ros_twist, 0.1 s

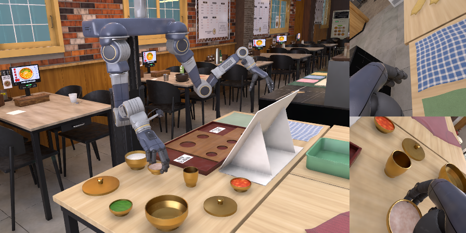R 435 -340 55, 0 0 -100, 99 -17 0, 62, tips 15 8 124, 24 85 125, 6 86 125, -10 40 59, -22 41 53. L 408 550 183, 0 0 -100, -94 -35 0, 96, tips 15 12 123, 21 -106 124, 4 -106 125, -13 -107 122, -28 -104 102. Base. Camera 1167 -1057 547, -64 72 -28, 75 66 -4

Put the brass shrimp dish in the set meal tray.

right_twist: {linear: {x: 0.003, y: 0.023, z: 0.033}, angular: {x: 0.00, y: 0.00, z: 0.00}}
right_gripper: {position: 0.048}
right_thumb: {thumb_x: 0.000, thumb_y: 0.000, thumb_z: 0.000}
right_index: {index_x: 0.000, index_y: 0.000, index_z: 0.000}
right_middle: {middle_x: 0.000, middle_y: 0.000, middle_z: 0.000}
right_ring: {ring_x: 0.001, ring_y: 0.008, ring_z: -0.015}
right_little: {little_x: -0.002, little_y: 0.004, little_z: -0.009}
left_twist: {linear: {x: 0.000, y: 0.000, z: 0.000}, angular: {x: 0.00, y: 0.00, z: 0.00}}
left_gripper: {position: 0.096}
left_thumb: {thumb_x: 0.000, thumb_y: 0.000, thumb_z: 0.000}
left_index: {index_x: 0.000, index_y: 0.000, index_z: 0.000}
left_middle: {middle_x: 0.000, middle_y: 0.000, middle_z: 0.000}
left_ring: {ring_x: 0.000, ring_y: 0.000, ring_z: 0.000}
left_little: {little_x: 0.000, little_y: 0.000, little_z: 0.000}
cmd_vel: {linear: {x: 0.000, y: 0.000}, angular: {z: 0.00}}
